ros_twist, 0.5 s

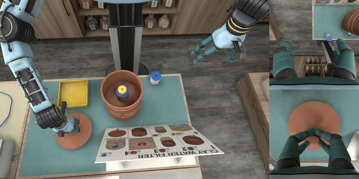R 536 -285 54, 0 0 -100, 0 100 0, 0, tips 19 -4 127, 19 6 128, -19 17 130, -19 -17 130. L 375 292 358, 0 0 -100, 0 -100 0, 112, tips 19 66 131, 19 -66 131, -19 -66 131, -19 66 131. Base. Camera 686 -19 818, -40 5 -92, 7 100 3

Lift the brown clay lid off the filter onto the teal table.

right_twist: {linear: {x: 0.000, y: 0.000, z: -0.006}, angular: {x: 0.00, y: 0.00, z: 0.00}}
right_gripper: {position: 0.038}
right_thumb: {thumb_x: 0.000, thumb_y: -0.084, thumb_z: 0.031}
right_index: {index_x: 0.000, index_y: 0.108, index_z: 0.051}
right_middle: {middle_x: 0.000, middle_y: 0.101, middle_z: 0.048}
right_ring: {ring_x: 0.000, ring_y: -0.105, ring_z: 0.050}
left_twist: {linear: {x: -0.001, y: 0.000, z: 0.000}, angular: {x: 0.00, y: 0.00, z: 0.00}}
left_gripper: {position: 0.112}
left_thumb: {thumb_x: 0.000, thumb_y: 0.000, thumb_z: 0.000}
left_index: {index_x: 0.000, index_y: 0.000, index_z: 0.000}
left_middle: {middle_x: 0.000, middle_y: 0.000, middle_z: 0.000}
left_ring: {ring_x: 0.000, ring_y: 0.000, ring_z: 0.000}
cmd_vel: {linear: {x: 0.000, y: 0.000}, angular: {z: 0.000}}
